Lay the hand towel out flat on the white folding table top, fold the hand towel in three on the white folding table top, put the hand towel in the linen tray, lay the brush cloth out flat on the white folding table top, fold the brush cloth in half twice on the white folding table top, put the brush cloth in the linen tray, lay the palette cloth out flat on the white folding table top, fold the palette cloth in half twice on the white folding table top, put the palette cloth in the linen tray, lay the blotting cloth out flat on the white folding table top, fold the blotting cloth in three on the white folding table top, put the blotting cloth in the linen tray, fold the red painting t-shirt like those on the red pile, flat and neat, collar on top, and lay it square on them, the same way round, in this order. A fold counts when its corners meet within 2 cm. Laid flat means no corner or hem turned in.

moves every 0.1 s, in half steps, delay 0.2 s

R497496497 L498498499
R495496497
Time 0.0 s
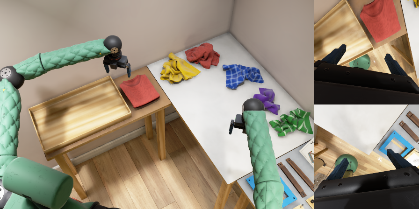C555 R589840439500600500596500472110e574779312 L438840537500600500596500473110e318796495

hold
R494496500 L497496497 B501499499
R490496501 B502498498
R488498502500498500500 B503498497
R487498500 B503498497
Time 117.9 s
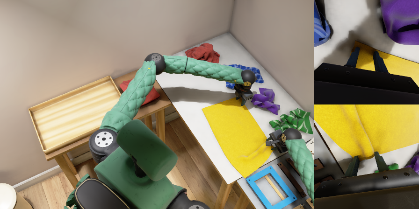C555 R638903460483593533457463583044e654837316 L609905533500600499546499411040e484827541

L472500519
L474500518
L474500518
L475500520
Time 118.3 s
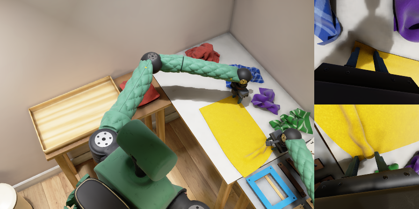C555 R638903460483593533457463583044e654837316 L604905537500600499546499411040e479827543

L473500521
L474500518
L474500518
L472500519
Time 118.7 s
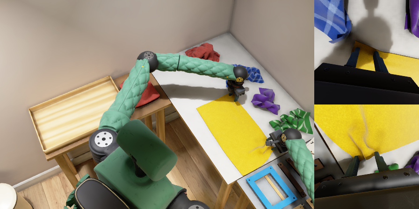C555 R638903460483593533457463583044e654837316 L599905541500600499546499411040e474827545

L472500519
L474500518
L475500520
L479500515
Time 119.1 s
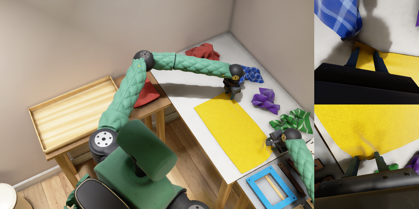C555 R638903460483593533457463583044e654837316 L594905544500600499546499411040e469827546

hold
R498500499
hold
R498500501500500500504 L496500501500500500504
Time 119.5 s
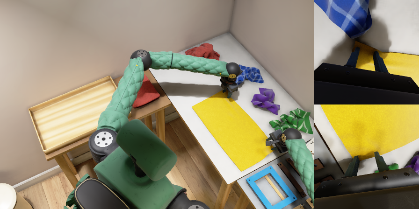C555 R638903460483593533457463583044e654837316 L591905547500600499546499411040e466827547

R498490499495500497500 L494490502
R495474497488500493508 L489472499500500500508
R496460499485500492500 L480458496
R500454500484500490505 L469454493500500500506
R502458499484500490500 L452458487
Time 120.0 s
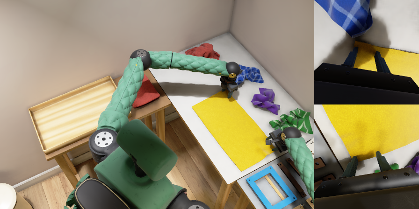C555 R638901460485595529457467584052e655836318 L590903547500600499546499411048e465826547

R502462499485500492504 L438460483500500500505
R506464500485500492500 L425462481
R509466502485500492505 L418464479500500500506
R509468502485500492500e503494532 L415464480e431484508
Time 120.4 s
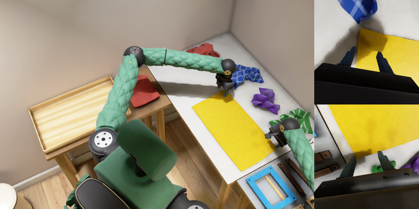C555 R638893460491598518455480587061e656831324 L581895545500600499546499411058e455822550

R508468500486500494504e503478543 L416464479500500500506
R508468500485500492500 L418462479
R509466502485500492500 L416462477500500500500
R504476501488500495500 L437472486
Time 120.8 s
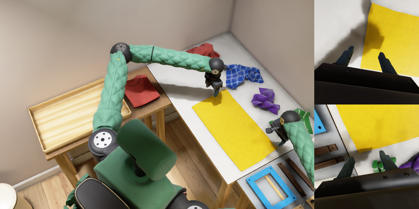C555 R641887460496600508454491588070e656827329 L564888540500600500546500411070e439817552

L469486493
hold
hold
hold
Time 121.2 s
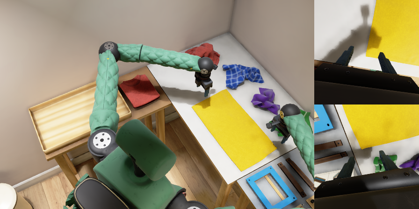C555 R642882460500600500454500589070e657823334 L552882537501600500546500411070e426815552

hold
R490502509 L510502464
R484510522499498498500 L524510426500498500503e552506501
R481514529 L531514407
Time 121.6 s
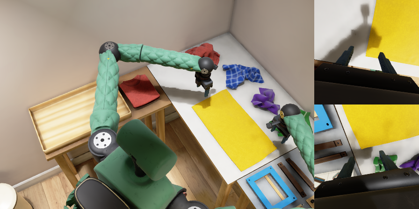C555 R642882461500600500454500589070e657823334 L552882537500600500546500411070e426815552

R483514528500498500503 L531514409500498500500
R479514527 L527514408
R479512527502498499496 L522510408499498498495
R479510527 L523510411e563508496
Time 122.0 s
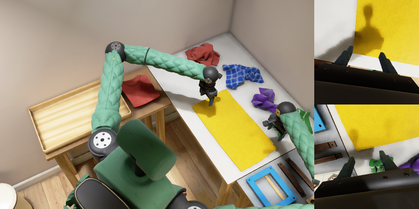C555 R640885465500600499453501588070e656824340 L557885523500600500547500412074e436816552

R478510530 L527512408500498500494
R481510527500498500506 L527512410
R479516527 L526514406
R481510529 L526508406e577512485
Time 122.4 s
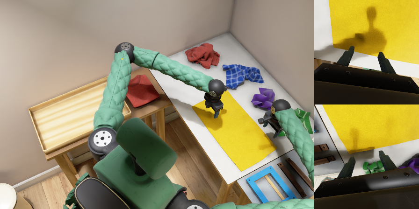C555 R635888472500600500452500588068e656824347 L564888502500600500549500413067e448817551

R481508527 L525508409499498498500
R479510527500498500500 L526510406
R481512527500498500503 L525514411500498500503
R481516527 L523518422
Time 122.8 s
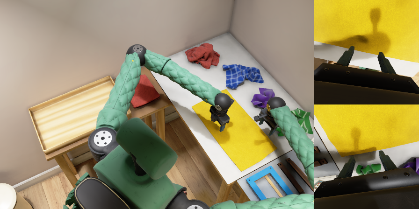C555 R632892478500600500451500587068e655827354 L569891482500600500549500413067e464819548

R484518524 L518520434e559518480
R483522520502498499497 L513522446498500499496
R486526515 L510524457
R488528510500500500500 L507528469
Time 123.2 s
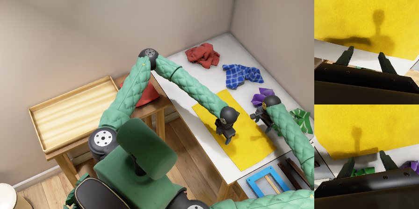C555 R628895484500600499450500587071e654829360 L575895465500600501550500413070e478822543

R492526509 L506528479
R493522506 L504524486
R495518504 L502516493
R496514501 L501514498
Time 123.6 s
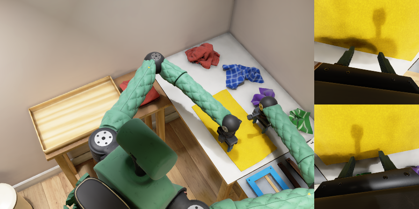C555 R626902486499600500450500587066e653833363 L577901458500600500550500413066e484826541

R498510499e498506513 L500510500
R498504499 L498504501e504504499
hold
hold
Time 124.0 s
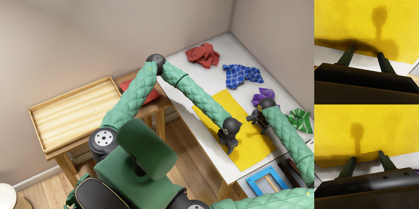C555 R626905487499600500450500587066e653834364 L578905457500600500550499413066e486829540

hold
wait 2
L498500501
hold
hold
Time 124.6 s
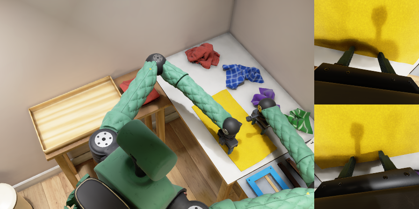C555 R626906487500600500450500587066e653834364 L578905457500600500550499413066e486827540

hold
L498500501
R498500501 L498502501
R498502501
L496502501
R498502499499500498492 L498502501500500500490
L498504501500500500490
R498504501500500500500 L498504501502500499490
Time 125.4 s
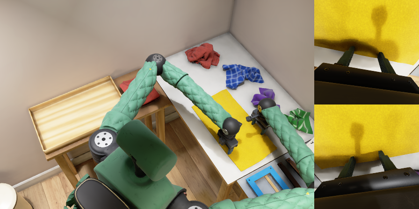C555 R626906487500600500450500587066e653834364 L578906458500600500550499413066e486828540

hold
R498502499 L498502499500500500500
hold
R498502501500500500492 L496504501500500500494
hold
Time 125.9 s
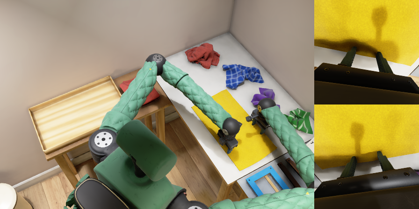C555 R626906487500600500450500587058e653834364 L578906458501600500550500413057e486828540

R498504499
hold
R498502499500500500493 L498502499500500500492
hold
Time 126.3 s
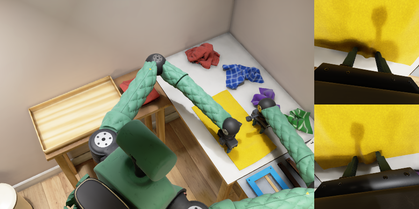C555 R626906487500600500450500587051e653834364 L578906458501600500550500413051e486828540

L498504499
hold
R498502499500500500492 L498504499500500500492
hold
L498502501
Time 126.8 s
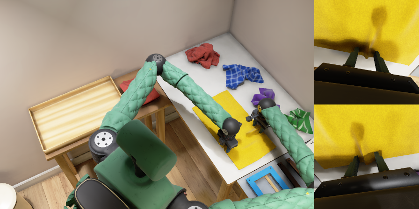C555 R626906487500600500450500587044e653834364 L578906458501600500550500413043e486828540

R498504501
R498504499500500500492 L498504499500500500493
R498502499
hold
hold
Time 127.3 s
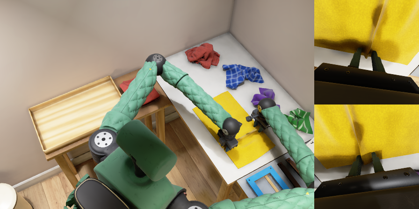C555 R626906487500600500450500587029e653834364 L578906458501600500550500413029e486828540

R498504499499500498493 L496502501500500500492
hold
R498502501500500500500 L498504499
L498504499
R498502499500500500492 L498504499500500500492
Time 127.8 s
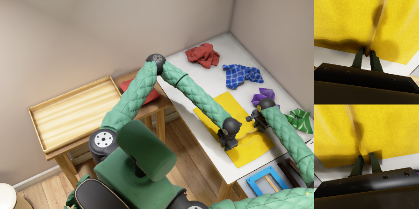C555 R626906487500600500450500586022e653834364 L578906458501600500550500413021e486828540

R498504499
hold
R498502499
R498502499500500500492 L498502501500500500494
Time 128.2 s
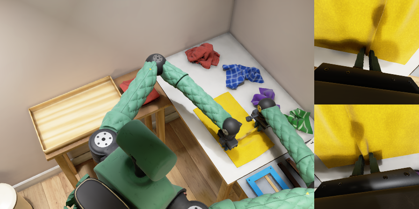C555 R626906487500600500450500586016e653834364 L578906458501600500550500414015e486828540

hold
R498504499 L496504499
hold
R498502499500500500493
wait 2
R498504499
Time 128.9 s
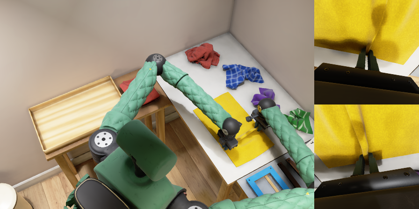C555 R626906487500600500450500586013e653834364 L578906458501600500550500414008e486828540

hold
hold
R498502499
hold
hold
R498504499
hold
hold
hold
R498502499
hold
hold
R498504499
hold
hold
hold
R498502499
hold
R498504499
hold
hold
hold
R498502499
hold
R498504499
hold
hold
hold
hold
R498502499
hold
R498504499
hold
hold
hold
hold
hold
R498502499
hold
R498504499
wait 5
R498502499
hold
R498504499
hold
hold
R497486503 L495486504
R495466506 L493468506
R493452511498502499500 L490454509498500501495
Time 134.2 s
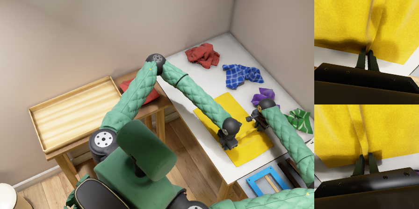C555 R626906487500600500450500586013e653834363 L578906458501600500550500414008e486828540

R489448512 L486448510
R486448517e494480529 L484446515
R485446521 L483446520
R483442528 L483444526
